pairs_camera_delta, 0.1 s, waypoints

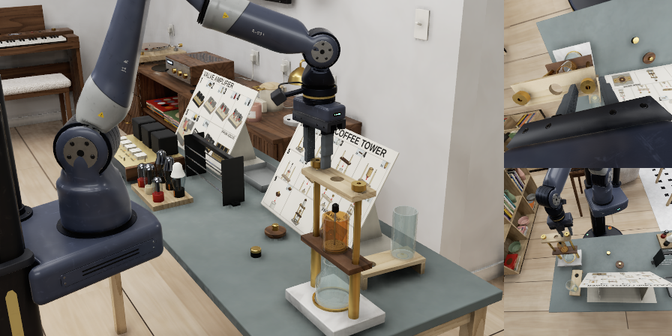R 132 -18 1265, 2 93 36, -54 -29 79, 42. Base. Camera 762, -2 -93 -36

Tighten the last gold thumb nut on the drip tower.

position x=+0 y=+0 z=+0 rotation rx=-0.3 ry=-13.3 rz=-5.1 | base forward=+0 left=+0 turn_left=+0.0
